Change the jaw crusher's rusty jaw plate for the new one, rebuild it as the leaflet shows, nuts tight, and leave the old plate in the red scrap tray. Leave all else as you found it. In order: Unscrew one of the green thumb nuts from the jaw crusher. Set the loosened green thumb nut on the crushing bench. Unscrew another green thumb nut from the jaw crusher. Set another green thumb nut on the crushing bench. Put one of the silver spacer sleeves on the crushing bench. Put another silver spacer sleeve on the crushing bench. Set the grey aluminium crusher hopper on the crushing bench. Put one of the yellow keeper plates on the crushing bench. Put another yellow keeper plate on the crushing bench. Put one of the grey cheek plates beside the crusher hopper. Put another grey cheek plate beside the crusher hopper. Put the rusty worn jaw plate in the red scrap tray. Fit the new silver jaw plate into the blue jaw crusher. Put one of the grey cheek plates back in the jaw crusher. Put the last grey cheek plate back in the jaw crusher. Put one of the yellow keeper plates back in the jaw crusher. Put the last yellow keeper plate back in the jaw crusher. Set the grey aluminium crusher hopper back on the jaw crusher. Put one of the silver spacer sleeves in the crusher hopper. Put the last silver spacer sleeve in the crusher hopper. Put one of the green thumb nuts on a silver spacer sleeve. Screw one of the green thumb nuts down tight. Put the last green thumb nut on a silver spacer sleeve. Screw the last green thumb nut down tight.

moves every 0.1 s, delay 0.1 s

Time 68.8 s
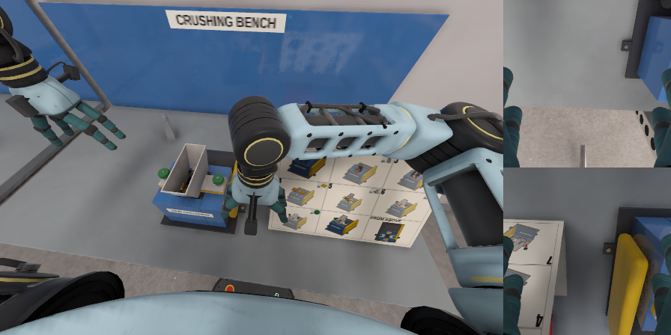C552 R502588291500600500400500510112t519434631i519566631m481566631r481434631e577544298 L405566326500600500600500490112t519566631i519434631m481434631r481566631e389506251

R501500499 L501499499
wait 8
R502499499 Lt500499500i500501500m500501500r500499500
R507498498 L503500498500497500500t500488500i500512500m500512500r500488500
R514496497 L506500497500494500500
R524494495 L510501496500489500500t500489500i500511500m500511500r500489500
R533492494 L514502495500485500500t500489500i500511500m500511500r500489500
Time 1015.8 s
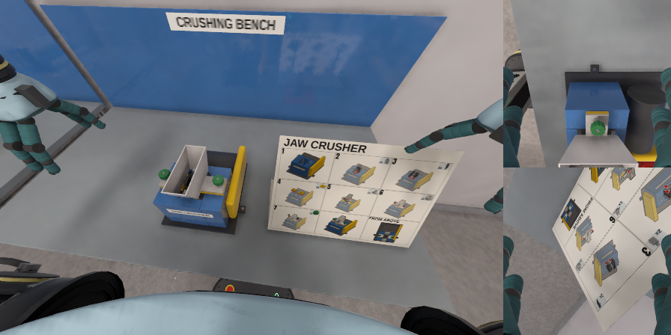C552 R589556294501600500459501591112t518434631i519566631m481566631r481434631e626536237 L403561317501600500515499599112t519566631i519434631m481434631r481566631e374540255

L498500499
hold
hold
hold
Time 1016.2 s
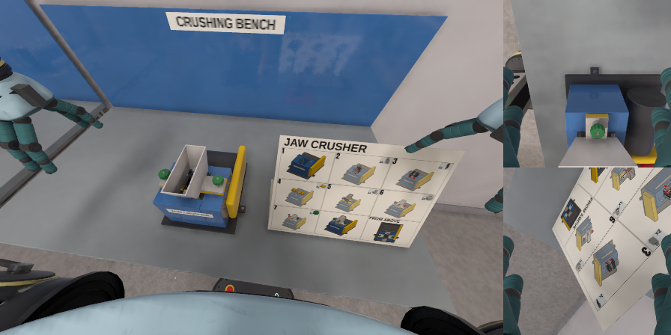C552 R589556294501600500459500591112t518434631i519566631m481566631r481434631e626536237 L403561317500600500515500599112t519566631i519434631m481434631r481566631e374540255

hold
hold
L501499499
hold
L501499498
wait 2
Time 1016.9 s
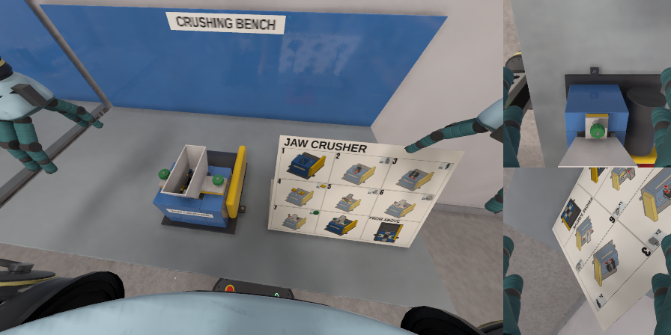C552 R589556294501600500459500591112t518434631i519566631m481566631r481434631e626536237 L403561317500600500515500599112t519566631i519434631m481434631r481566631e374540255

hold
hold
hold
hold
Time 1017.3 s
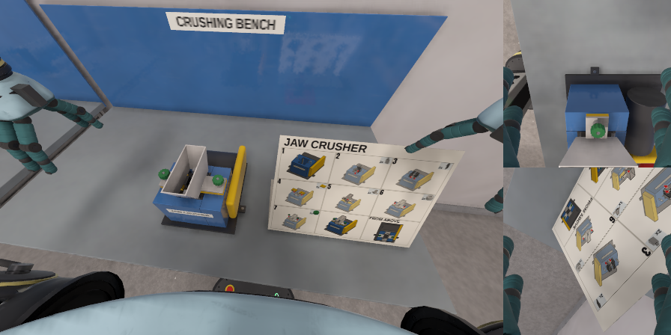C552 R589556294501600500459500591112t518434631i519566631m481566631r481434631e626536237 L403561317500600500515500599112t519566631i519434631m481434631r481566631e374540255

hold
hold
hold
hold
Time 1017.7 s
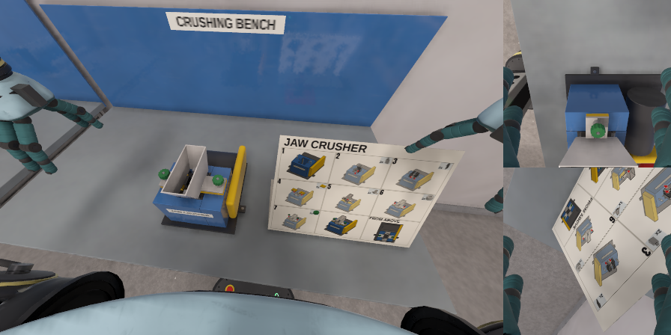C552 R589556294501600500459500591112t518434631i519566631m481566631r481434631e626536237 L403561317500600500515500599112t519566631i519434631m481434631r481566631e374540255

done
